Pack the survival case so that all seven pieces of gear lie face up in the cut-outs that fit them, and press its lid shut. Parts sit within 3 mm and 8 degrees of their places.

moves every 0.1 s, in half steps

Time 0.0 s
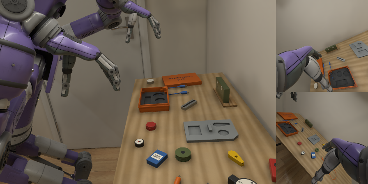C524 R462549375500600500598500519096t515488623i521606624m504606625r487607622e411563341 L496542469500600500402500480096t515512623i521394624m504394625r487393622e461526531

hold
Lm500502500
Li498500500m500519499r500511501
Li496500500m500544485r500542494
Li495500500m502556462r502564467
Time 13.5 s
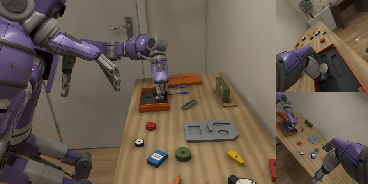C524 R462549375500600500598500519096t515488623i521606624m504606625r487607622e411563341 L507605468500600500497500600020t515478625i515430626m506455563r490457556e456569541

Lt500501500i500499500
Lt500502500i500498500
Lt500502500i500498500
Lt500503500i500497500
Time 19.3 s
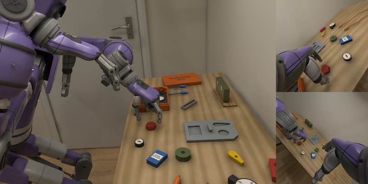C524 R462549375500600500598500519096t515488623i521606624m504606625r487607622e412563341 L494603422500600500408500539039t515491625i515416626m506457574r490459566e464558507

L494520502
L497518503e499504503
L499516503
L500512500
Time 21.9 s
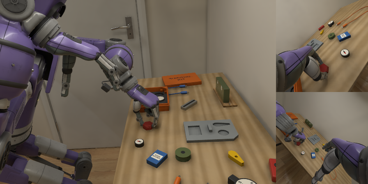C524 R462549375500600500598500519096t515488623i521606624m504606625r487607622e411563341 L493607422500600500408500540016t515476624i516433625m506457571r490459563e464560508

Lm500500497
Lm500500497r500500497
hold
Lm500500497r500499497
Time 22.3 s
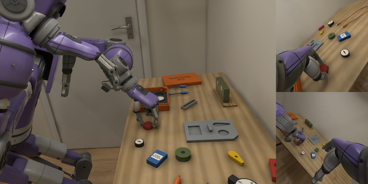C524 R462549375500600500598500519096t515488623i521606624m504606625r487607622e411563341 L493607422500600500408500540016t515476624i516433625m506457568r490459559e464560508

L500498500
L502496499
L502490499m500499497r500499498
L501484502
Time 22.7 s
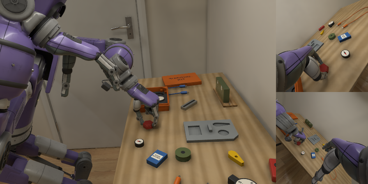C524 R462549375500600500598500519096t515488623i521606624m504606625r487607622e411563341 L493606422500600500408500540016t515476624i516433625m506456565r490458557e464559508

L501476502
L503468510500498500500
L506462519500494500500
L511464534499490498500e504474526
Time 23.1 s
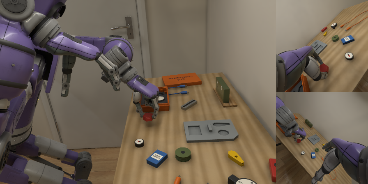C524 R462549375500600500598500519096t515488623i521606624m504606625r487607622e411563341 L494599425500600500407500537017t515476624i516433625m507456563r490457556e465557510

L516466552499484496500e504466541
L522474569499478496500
L522486577498476494500
L523496579500476492500e493494559
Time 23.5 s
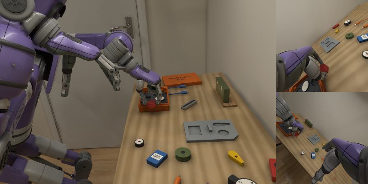C524 R462549375500600500598500519096t515488623i521606624m504606625r487607622e412563341 L499594440505600499403505522017t515476624i516433625m507456563r490457556e465552520

L523502579500476492500
L520506571500480492500
L517512560500484494500
L513518542
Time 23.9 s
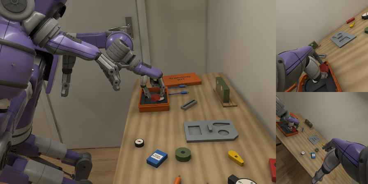C524 R462549375500600500598500519096t515488623i521606624m504606625r487607622e412563341 L503596454510599499401510508017t515476624i516433625m507456563r490457556e463553531

L510522524500496500500
L507524515
L502522506
L499518503
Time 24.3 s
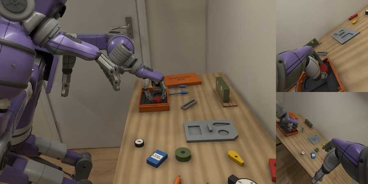C524 R462549375500600500598500519096t515488623i521606624m504606625r487607622e412563341 L504601457510599499401510507017t515476624i516433625m507456563r490457556e461556534

L500514500e498500501
L502510499
hold
hold
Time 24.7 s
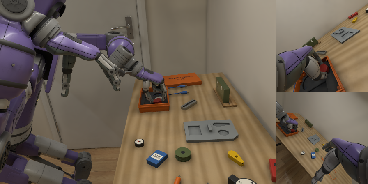C524 R462549375500600500598500519096t515488623i521606624m504606625r487607622e411563341 L504602457510599499401510507017t515476624i516433625m507456563r490457556e461556534

Lt502489498r500499500
hold
hold
L500502500
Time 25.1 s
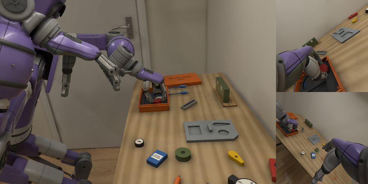C524 R462549375500600500598500519096t515488623i521606624m504606625r487607622e411563341 L504602457510599499401510507017t516476624i516433625m507456563r490457556e461556534

hold
L500506500
L502508499500498500500
L502510499
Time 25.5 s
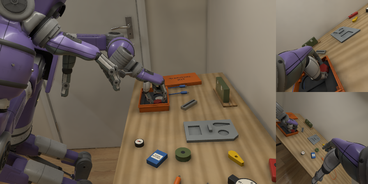C524 R462549375500600500598500519096t515488623i521606624m504606625r487607622e411563341 L505604457510599499401510507017t516476624i516433625m507456563r490457556e461557534

L502510499
L500506500
L500504500
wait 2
Lt501492498i501509498
Lt500497500i500503500
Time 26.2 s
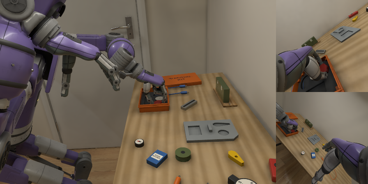C524 R462549375500600500598500519096t515488623i521606624m504606625r487607622e411563341 L505605457510600499401510507017t516476624i516433625m507456563r490457556e461558534

Lt500501500i500499500
Lt500502500i500499500
Lt500503500i500499500
Lt500503500i500498500
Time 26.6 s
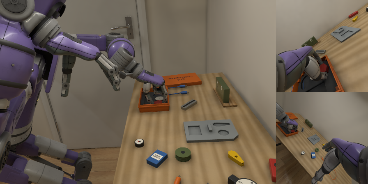C524 R462549375500600500598500519096t515488623i521606624m504606625r487607622e411563341 L505605457510600499401510507019t516477624i515431626m507456563r490457556e461558534

Lt500503500
Lt500504500
hold
hold
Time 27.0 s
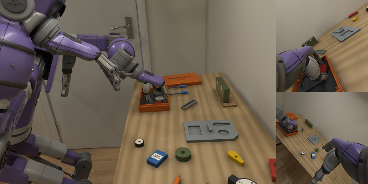C524 R462549375500600500598500519096t515488623i521606624m504606625r487607622e411563341 L505605457510599499401510507021t516478624i515429626m507456563r490457556e461558534

hold
Lt500504501
L498500501
L498496501
L498490501
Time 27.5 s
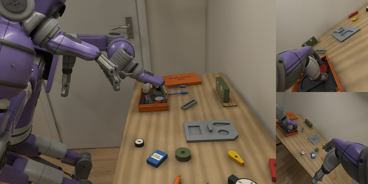C524 R462549375500600500598500519096t515488623i521606624m504606625r487607622e411563341 L504605457510600499401510507022t516480624i515429626m507456563r490457556e461558534

L500486500500500506500t500503501
L502484499501500510500t500499500i500499500m500501502r500501502
L502484499502500512500t500497500m500501506r500502506
L500484500501500510500r500503506
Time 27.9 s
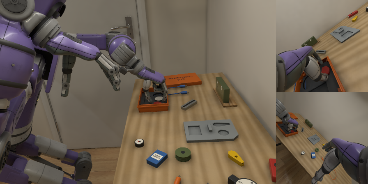C524 R462549375500600500598500519096t515488623i521606624m504606625r487607622e411563341 L504601457504600500400504507023t516481625i515428626m507456565r490458558e461556533

L500488500500500506500m500500506r500502507
L500492500499500504500m500500506r500501505
hold
Lm500500502r500500502
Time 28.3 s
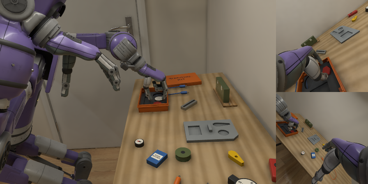C524 R462549375500600500598500519096t515488623i521606624m504606625r487607622e411563341 L504600457500600500400500507022t516479625i515428626m507457572r490460565e462555533

Lm500500501
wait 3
L500496500
L501488502500502500500
L502478506500504500500
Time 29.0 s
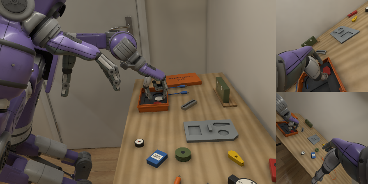C524 R462549375500600500598500519096t515488623i521606624m504606625r487607622e411563341 L504599457500600500400500507022t516479625i515428626m507457574r490460566e462554533

L502470512500506500500e498476515
L500464521500510500500
L501466535500518500500
L502472547500526500500
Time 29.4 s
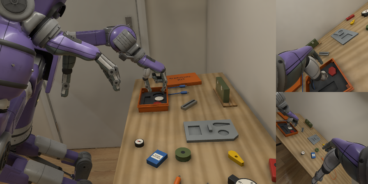C524 R462549375500600500598500519096t515488623i521606624m504606625r487607622e411563341 L504591462500600500401500516022t516479625i515428626m507457574r490460566e460550539

L503478556500532500500
L502482560500534500500
L505490561500534500500
L505496561500532500500
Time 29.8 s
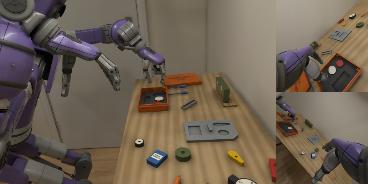C524 R462549375500600500598500519096t515488623i521606624m504606625r487607622e411563341 L505588474501600500408500539022t516479625i515428626m507457574r490460566e453549553

L505498561501532502500
L507500563501534502500e462498547
L506502561500534500500
L505500563500532500500
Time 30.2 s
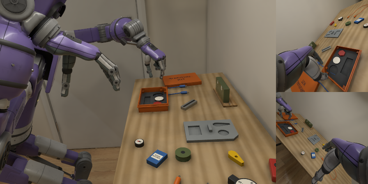C524 R462549375500600500598500519096t515488623i521606624m504606625r487607622e411563341 L506588488500600500421500561022t516479625i515428626m507457574r490460566e445549564

L503500562500532500500
L503500562500534500500
L505504561500534500500
L505504561500532500500
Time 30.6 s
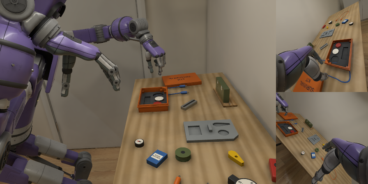C524 R462549375500600500598500519096t515488623i521606624m504606625r487607622e411563341 L507588501500600500438500578022t516479625i515428626m507457574r490460566e439551570

L505504561501532502500
L503504562501534502500
L504504560500534500500
L504504560502532499500e500498500
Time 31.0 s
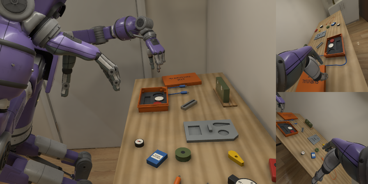C524 R462549375500600500598500519096t515488623i521606624m504606625r487607622e411563341 L508589514500600499459500591022t516479625i515428626m507457574r490460566e437553571

L504502560502532499500
L506500559500532500500
L505500557500532500500
L503500551502530499500
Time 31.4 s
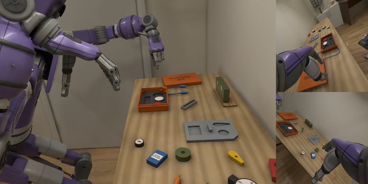C524 R462549375500600500598500519096t515488623i521606624m504606625r487607622e411563341 L509589527500600499482501598022t516479625i515428626m507457574r490460566e438553570

L502500541503522501500
L503502529503516501500
L502502518502510499500
L501500510500504500500
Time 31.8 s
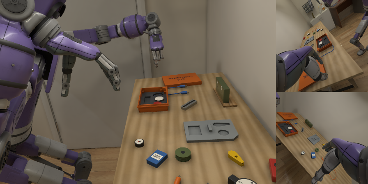C524 R462549375500600500598500519096t515488623i521606624m504606625r487607622e411563341 L510589534500600500495500600022t516479625i515428626m507457574r490460566e441552568

hold
hold
hold
Rm500499500
Ri498500500m500485500r500492501
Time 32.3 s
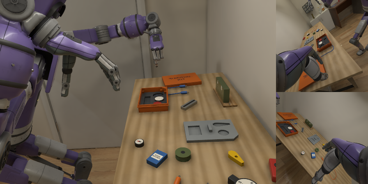C524 R462549375500600500598500519096t515488623i521606624m504606625r487607622e411563341 L510589535500600500496500600022t516479625i515428626m507457574r490460566e441552567

Ri496500500m500453485r500462496
Ri495500500m501444465r502437471
Rm502456453r502445450
Ri498500500m502481463r503470453
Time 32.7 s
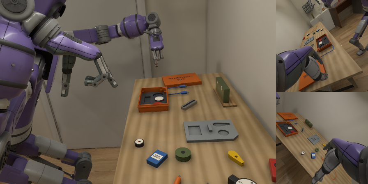C524 R462549375500600500598500519072t515488623i516604624m505546586r489541585e411563341 L510589535500600500496500600022t516479625i515428626m507457574r490460566e441552567

Rr501494471
Rr500500490
Rm500500498r500501495
Rm500500499
R504502499500498500500
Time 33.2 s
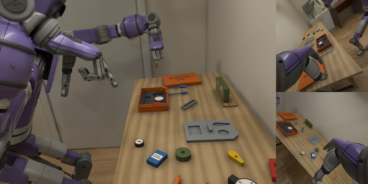C524 R462549375500600500598500519072t515488623i516605624m506544575r490540567e411563341 L510589535500600500496500600022t516479625i515428626m507457574r490460566e441552567

R508504500503494501500
R514506498503490503500e511508503
R522508495503486503500
R528512495505480503500e518512505
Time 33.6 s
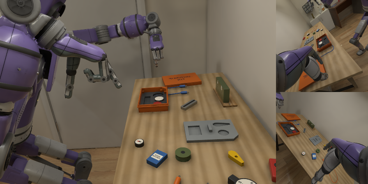C524 R465550374498600502596501526072t515488623i516605624m506544574r490540566e413564341 L510589535500600500496500600022t516479625i515428626m507457574r490460566e441552567

R532516496505478503500e521516506
R541520496506476500500e523516507
R547526498506472500500e526516509
R552530498506470500500e530516509
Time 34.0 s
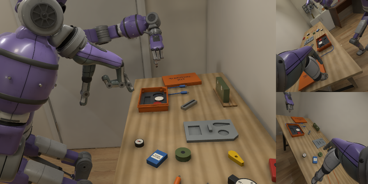C524 R474555374496600506590501544072t515488623i516605624m506544574r490540566e418567343 L510589535500600500496500600022t516479625i515428626m507457574r490460566e441552567

R555532502506468500500e533514511 Le499492503
R558538505506468498500e534514515
R561542506503468497500e536514516
R564546509503468497500e538512515
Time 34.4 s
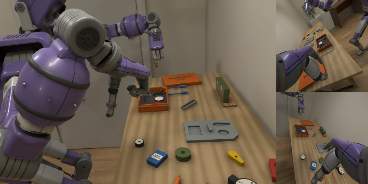C524 R485561374494599509578499563072t515488623i516605624m506544574r490540566e425570345 L510589535500600500496500600022t516479625i515428626m507457574r490460566e441551568

R564550511501468496500e538510515
R561550514500468494500e536508516
R559552515500470494500e537508518
R555550514498472494500
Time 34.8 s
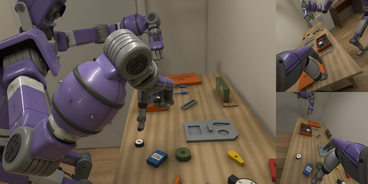C524 R500574377495600508558497581072t515488623i516605624m506544574r490540566e434571349 L510589535500600500496500600022t516479625i515428626m507457574r490460566e441551568

R551548515496474493500
R547546515494476494500
R540540513494480495500
R533536511496484495500e523500512
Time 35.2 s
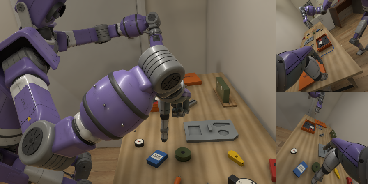C524 R510584380497600504542498591072t515488623i516605624m506544574r490540566e441571352 L510589535500600500496500600022t516479625i515428626m507457574r490460566e441551568

R527530506496486495500
R520524504496488495500e512496505
R516518503497490497500
R509510501497494497500
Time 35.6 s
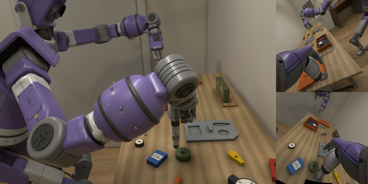C524 R515589381499600501533499594072t515488623i516605624m506544574r490540566e444570353 L510589535500600500496500600022t516479625i515428626m507457574r490460566e441551568

R504504501497498499500
R500502500
hold
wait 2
R500502500t500506501i499494501
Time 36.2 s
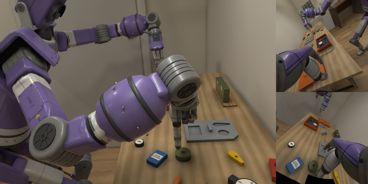C524 R516590381500600500532500595072t515488623i516605624m506544574r490540566e445571354 L510589535500600500496500600022t516479625i515428626m507457574r490460566e441551568

R500504500t500511501i499489501
R500514500t500512501i500489501
R500524500t500513500i500488500
R500534500t500509500i500497500
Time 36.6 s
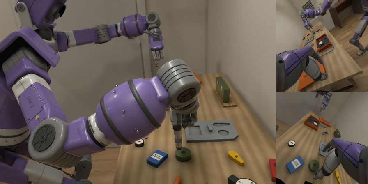C524 R516593381500600500532500595052t515501624i515593625m506544574r490540566e444572354 L510589535500600500496500600022t516479625i515428626m507457574r490460566e441551568

R500540500t500512501i500487501m500500499r500500499
R502540499t500503500i500497500m500499500r501500500
R500536500t500508500i500492500m500500499r500500499
R498532501t501524496i502479497m500500498r500500498
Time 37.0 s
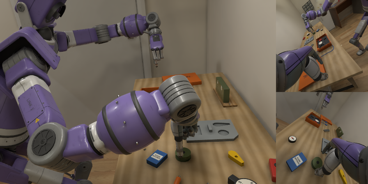C524 R516601381500600500532500595039t515510625i515584625m506543574r490540566e442575354 L510589535500600500496500600022t516479625i515428626m507457574r490460566e441551568

R498526501t500503500i500496500m500501500r499500500
R498520501t500494500i500505500m500500501r500500501
R500514500i499513501
R500510500
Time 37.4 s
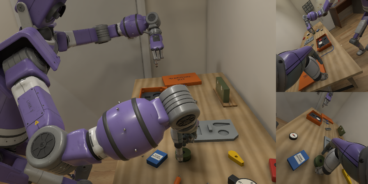C524 R515606381500600500532500595036t515512624i515582625m506544574r490540566e441577354 L510589535500600500496500600022t516479625i515428626m507457574r490460566e441551568

hold
hold
R500500500
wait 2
Rt500506500i500495500
hold
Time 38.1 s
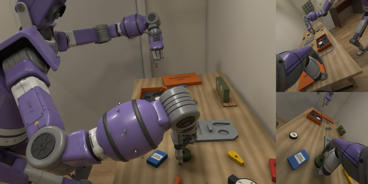C524 R515607381500600500532500595038t515510624i515583626m506543574r490540566e441577354 L510589535500600500496500600022t516479625i515428626m507457574r490460566e441551568

hold
Rt500504500i500495500
Rt500503500i500495500
Rt500503500i500495500
